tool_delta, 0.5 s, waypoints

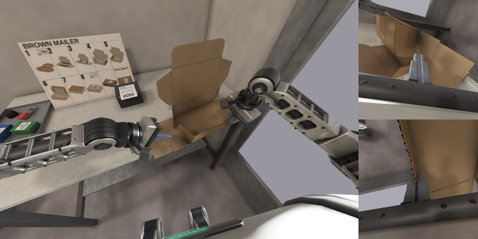R 206 376 328, -10 98 18, -47 -21 86, 3. L -43 364 245, 66 64 39, -55 77 -33, 0. Base. Head -12 48. Camera 1276, 0 74 67, 100 0 0

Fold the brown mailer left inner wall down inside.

R500500500501500500498 L541553465514484488500 B500500500
